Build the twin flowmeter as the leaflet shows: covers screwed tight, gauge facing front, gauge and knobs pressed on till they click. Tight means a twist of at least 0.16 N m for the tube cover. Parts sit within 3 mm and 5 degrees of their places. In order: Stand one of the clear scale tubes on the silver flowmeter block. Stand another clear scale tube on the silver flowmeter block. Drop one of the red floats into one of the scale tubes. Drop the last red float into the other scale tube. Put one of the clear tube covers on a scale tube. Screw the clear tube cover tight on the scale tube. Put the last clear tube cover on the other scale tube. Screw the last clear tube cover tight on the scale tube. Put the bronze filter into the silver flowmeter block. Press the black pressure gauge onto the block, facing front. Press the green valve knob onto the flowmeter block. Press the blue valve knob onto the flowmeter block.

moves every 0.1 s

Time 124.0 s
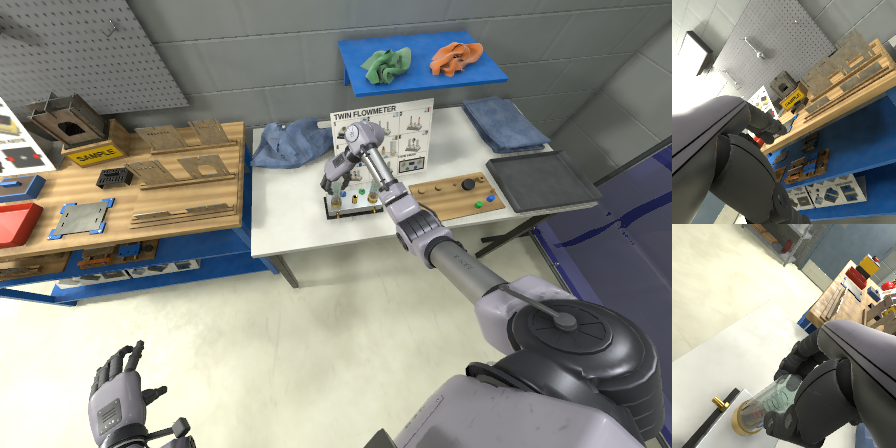C562 R503663371500600500405500470030t515525624i523570625m505571625r489540561l473538556e553623308 L396648235465588533549547426096t515512623i526395624m505394625r484394622l460398603e466644137 E461562

R500500500500525499500t502520494i499488497m500489497r500500497l500500498
R500500501500543499500t502518495i499490498m500491497r500501497l500500498
R500500500501551500500t502515496i499491498m500493498l500501498
R501500500501554500500t501512497i499492498m500494498r500501497l500501498
R501500501501553500500t501510498i499493499m500495499r500501498l500501498
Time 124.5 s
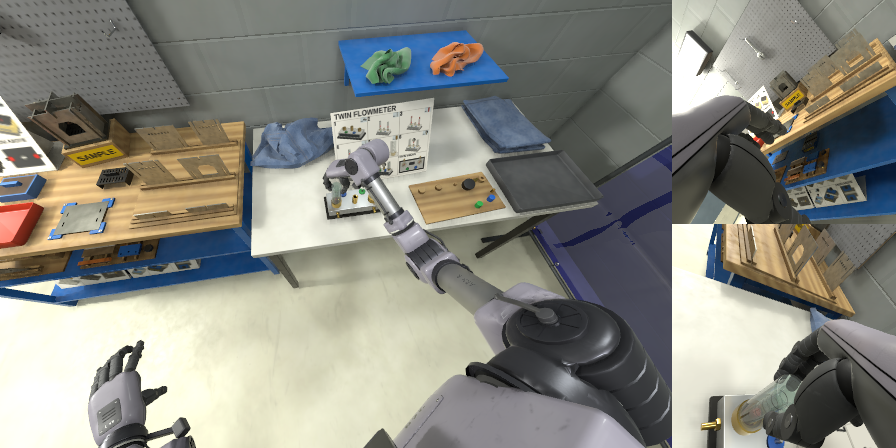C562 R503663371500600499414501551031t515525624i523571625m505571625r488541557l473538553e561636294 L396648235465588533549547426096t515512623i526395624m505394625r484394622l460398603e466644137 E461562

R501500501501553500500t501509498r500501498l500501498
R502500501500553499500t501510498r500501499
R502500501500553499500m500494498l500501499
R502500501501552498500t500509498l500501499
R503500500501553498500
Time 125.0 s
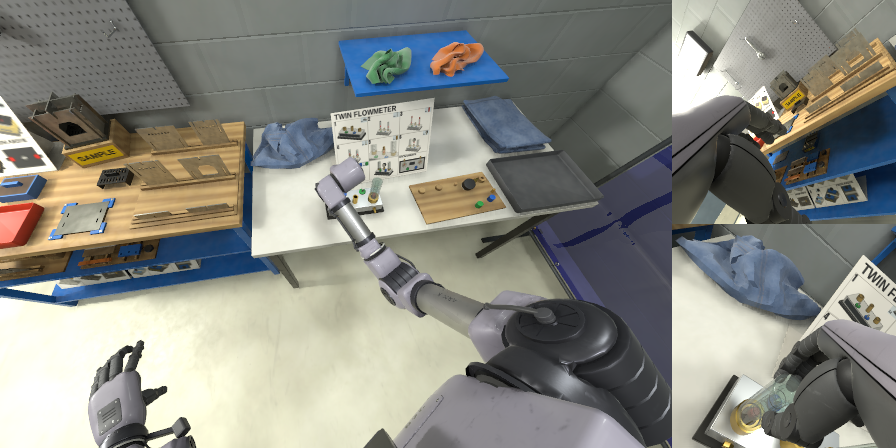C562 R503663371499600499497501600031t516525624i523571626m505571625r488543556l472540551e543642280 L396648235465588533549547426096t515512623i526395624m505394625r484394622l460398603e467644138 E461562

R503500500500553498500t499509498m500495499
R503500500500553498500
R503500499500552498500t498509498
R503500499500553499500
R503501499499553499500
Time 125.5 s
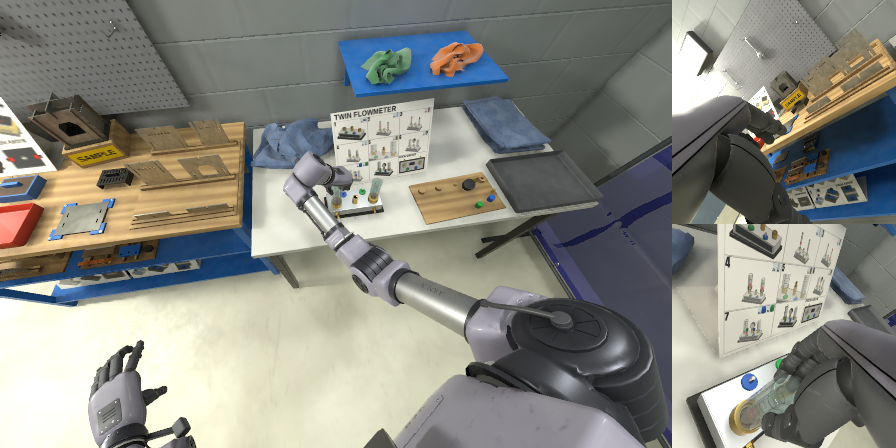C562 R502663371499600501582500557031t516524624i523570626m505570625r488543556l472540551e525631286 L396648235465588533549547426096t515512623i526395624m505394625r484394622l460398603e467644137 E461562

R503501499499551499500t499509498i500493498m500497499
R502500499499546499500t499509498i500494498m500498499
R502500498499539499500t500509498i500495499
R502500498499532500500t500506499i500497500m500499500
R502500498498519500500t500502500i500499500
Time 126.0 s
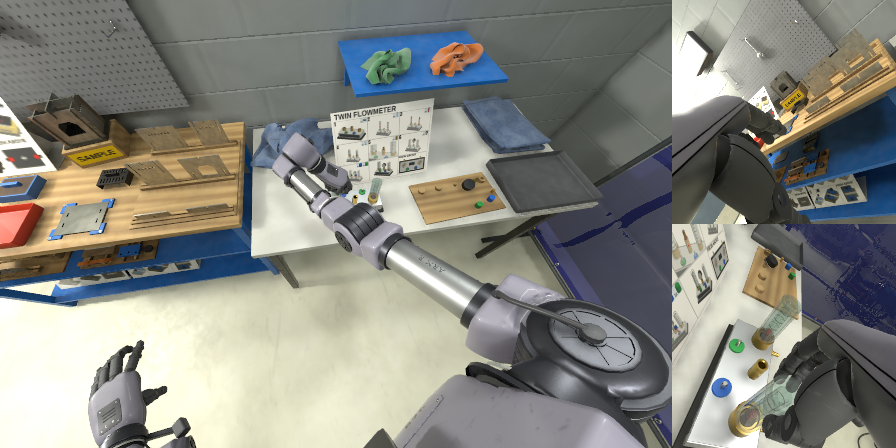C562 R503663371501600501599500486033t514522624i522570626m505570625r488543556l472540551e515607302 L396648235465588534548547426096t515512623i526395624m505394625r484394622l460398603e467644137 E461562

R503500498498506500500t501500500i500501500m500501500
Rt501500500
R501501500499495500500t500501500i500502500m500502500
R501501501499480500500t499501500i500502500m500502500
R501501500500467501500t499498499i500504500m500504500
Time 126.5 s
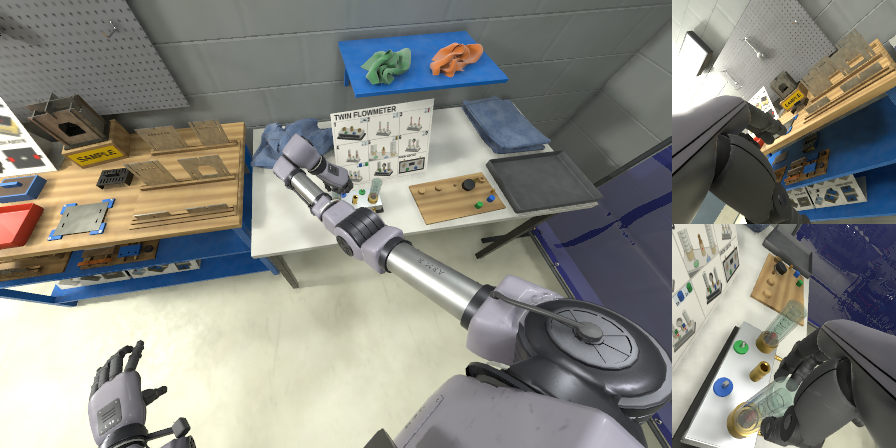C562 R503663371501600500600499504037t515520625i523572626m505571625r488543556l472540551e515609301 L396648235465588533549547426096t515512623i526395624m505394625r484394622l460398603e467644137 E461562

R501502498500460501500t500497499i500505500m500504500r500499504l500499503
R500502499500454500500t500497499m500504500r500498506l500499504
R499501500500448500500t500499500r500497507l500499504
R500500499500447500500r500499505l500499505
R501500500500446500500r500500504l500499504
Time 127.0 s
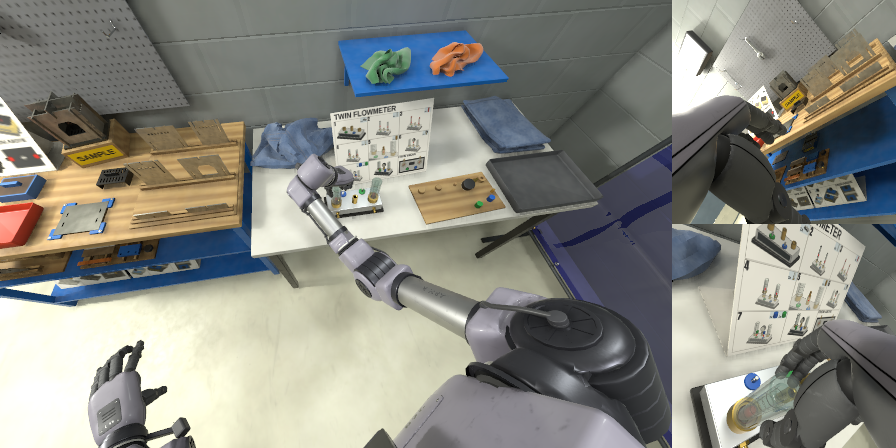C562 R503663371501600499557500582044t515517624i523576626m505576625r489540564l473538556e527633284 L396648235465588533549547426096t515512623i526395624m505394625r484394622l460398603e466644137 E461562

R501500501500447500500t500501500l500499504
R500500501500448501500r500500502
R499500501500447501500
R499500500500446501500
R500500500500447501500
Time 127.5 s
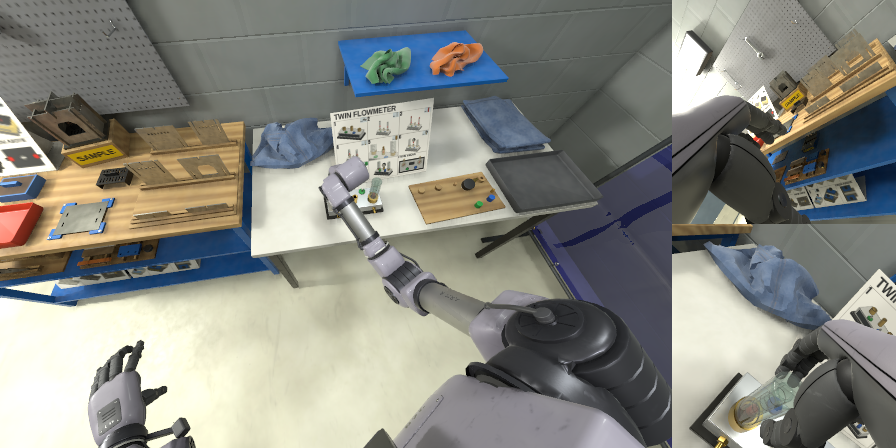C562 R503664371502600500463501593044t515518624i523576626m505576625r489540566l473538559e546642281 L396648235466588533549547426096t515512623i526395624m505394625r484394622l460398603e466644137 E461562

R500499501499446501500
R500498501499446502500
R500498501499446502500
R500499500499447502500
R500499500498447501500t500503500i500496500m500497500
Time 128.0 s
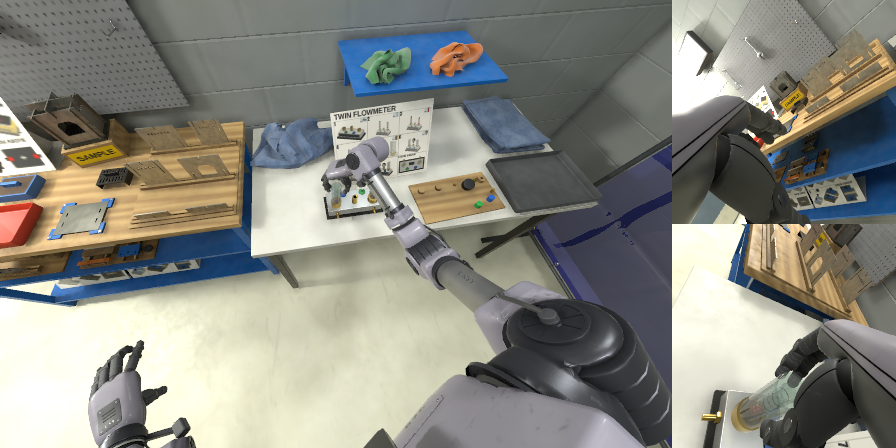C562 R503664371502600500402502518044t515518624i523576626m505576625r489540566l473538559e560635296 L396648235465588533549547426096t515512623i526395624m505394625r484394622l460398603e466644137 E461562

R500498501498447501500t500505500i499494500m500496500
R499497500499457502500m500496500
R499498500499477502500t500504500i500495499m500501500
R500500499499493500500t500503500i500499499
Rt501505499i500496499m500497499r500500499
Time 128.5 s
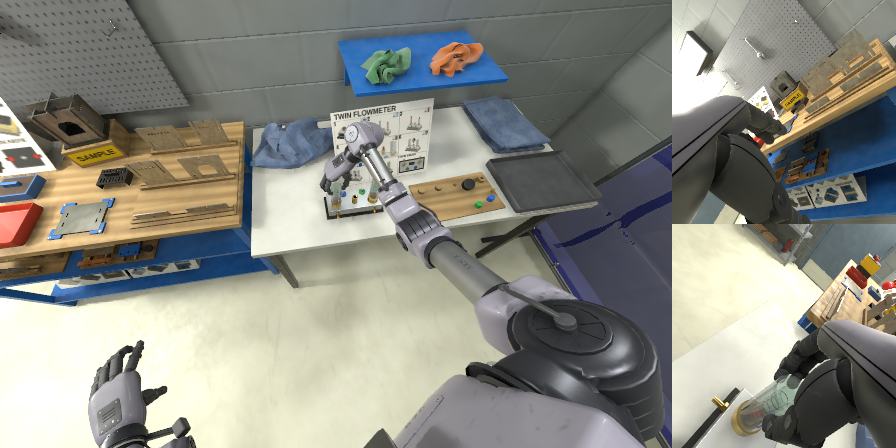C562 R503663371501600500405501468035t515523624i523571625m505575625r489540566l473538559e553623308 L396648235465588533549547426096t515512623i526395624m505394625r484394622l460398603e467644137 E461562

Rt501513497i499492498m500492498r500500497l500500497
Rt501512498i499492499
Rt501512497r500500497
R500499501500511500500t501517496i499490498m500492498r500500497l500500498
R500500501500532500500l500500498
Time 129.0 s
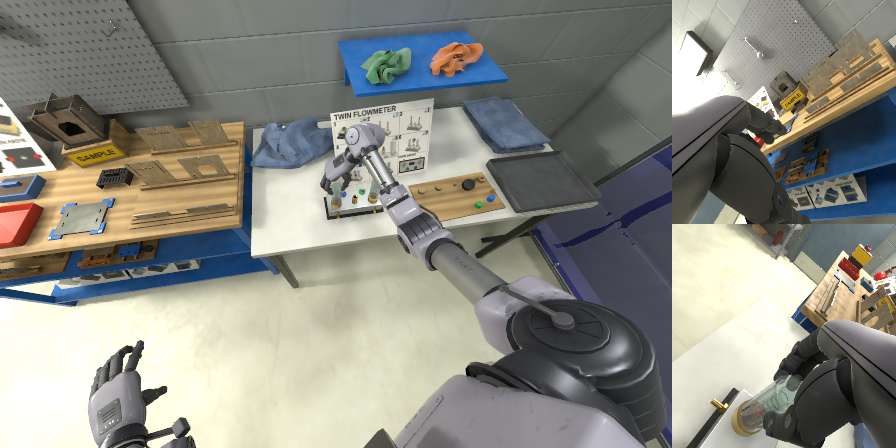C562 R503663371501600499402501481030t515525624i522569625m505571625r489540561l473538556e554625307 L396648235465588533549547426096t515512623i526395624m505394625r484394622l460398603e466644137 E461562

R501500500501546500500t502519495i499488497m500490498r500500497l500500498
R501500501501551500500t502520494r500501497l500501498
R500500501501553500500i499487497m500489497l500501498
R501500501501553500500t502518495i499488497m500490497r500501497l500501498
R501501501501554499500t501516496i499489497m500491497r500501498l500501498
